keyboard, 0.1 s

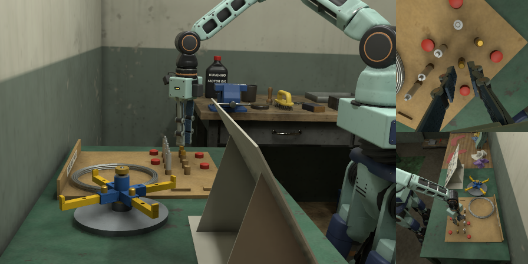R -30 312 1377, 0 100 0, 50 0 87, 26. Base. Camera 1249, 1 21 98, 100 -4 0

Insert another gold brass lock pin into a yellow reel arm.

> f5 z3
